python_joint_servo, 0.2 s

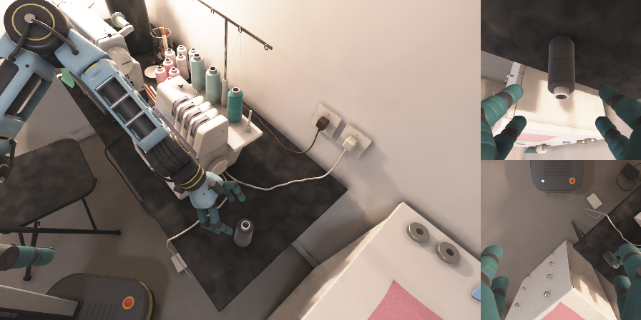R joints 139 3 -84 64 134 -115 -16, 347 27 487, 0 0 -100, 0 100 0, 112, tips 19 -66 131, 19 66 131, -19 66 131, -19 -66 131. L joints -28 123 12 120 -101 27 133, 528 293 154, 58 -16 -80, 26 97 0, 74, tips 18 45 131, 19 -45 131, -19 -45 131, -19 46 131. Torso joints 605. Camera 538 48 734, 1 58 -82, 99 8 7
right.servo_j([2.421, 0.058, -1.471, 1.117, 2.336, -2.012, -0.287])
right.gripper.move(0.112)
right.move_thumb(0.019, -0.066, 0.131)
right.move_index(0.019, 0.066, 0.131)
right.move_middle(-0.019, 0.066, 0.131)
right.move_ring(-0.019, -0.066, 0.131)
left.servo_j([-0.483, 2.143, 0.204, 2.091, -1.761, 0.480, 2.328])
left.gripper.move(0.074)
left.move_thumb(0.018, 0.045, 0.131)
left.move_index(0.019, -0.045, 0.131)
left.move_middle(-0.019, -0.045, 0.131)
left.move_ring(-0.019, 0.046, 0.131)
torso.move(0.605)

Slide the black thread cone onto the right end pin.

right.servo_j([2.420, 0.058, -1.471, 1.116, 2.335, -2.012, -0.288])
left.servo_j([-0.522, 2.154, 0.222, 2.075, -1.781, 0.465, 2.350])
left.gripper.move(0.070)
left.move_thumb(0.018, 0.041, 0.131)
left.move_index(0.019, -0.041, 0.131)
left.move_middle(-0.019, -0.041, 0.131)
left.move_ring(-0.019, 0.041, 0.131)
